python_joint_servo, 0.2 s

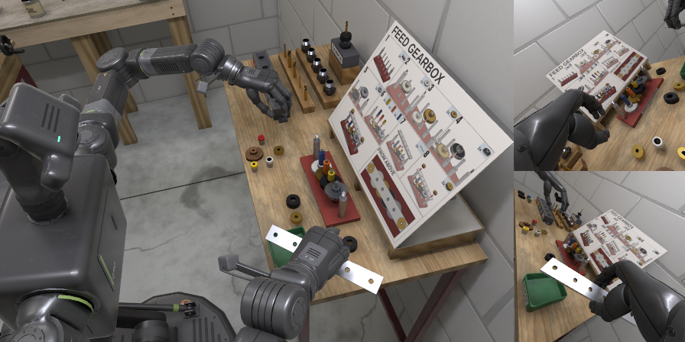R joints 106 58 -82 118 -96 43 -162, 508 -106 138, 25 28 -93, 62 69 37, 26, tips 15 25 124, 24 66 126, 6 67 125, -10 43 56, -22 42 51. L joints 90 88 -66 118 92 -40 5, 503 319 142, 39 -20 -90, -79 42 -44, 27, tips 15 -25 125, 24 -68 126, 7 -68 125, -10 -41 66, -21 -39 60. Torso joints 186. Base. Camera 404 -448 782, 2 67 -74, 98 -14 -10
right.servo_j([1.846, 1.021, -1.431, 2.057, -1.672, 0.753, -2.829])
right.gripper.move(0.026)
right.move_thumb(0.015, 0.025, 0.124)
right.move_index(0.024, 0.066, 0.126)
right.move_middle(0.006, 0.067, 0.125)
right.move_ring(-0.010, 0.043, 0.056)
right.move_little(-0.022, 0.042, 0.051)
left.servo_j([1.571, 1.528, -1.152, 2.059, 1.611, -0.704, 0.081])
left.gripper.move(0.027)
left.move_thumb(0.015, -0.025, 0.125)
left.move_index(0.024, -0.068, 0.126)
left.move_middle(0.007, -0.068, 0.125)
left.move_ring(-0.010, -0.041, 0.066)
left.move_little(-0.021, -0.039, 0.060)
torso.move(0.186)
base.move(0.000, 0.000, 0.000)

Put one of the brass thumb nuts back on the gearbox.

right.servo_j([1.847, 1.021, -1.431, 2.057, -1.671, 0.754, -2.829])
right.gripper.move(0.011)
right.move_thumb(0.017, 0.050, 0.116)
right.move_index(0.022, 0.054, 0.122)
right.move_middle(0.006, 0.058, 0.122)
right.move_little(-0.021, 0.042, 0.051)
left.servo_j([1.558, 1.562, -1.156, 2.058, 1.657, -0.667, 0.032])
left.gripper.move(0.028)
left.move_thumb(0.015, -0.026, 0.125)
left.move_middle(0.007, -0.068, 0.126)
left.move_ring(-0.010, -0.040, 0.065)
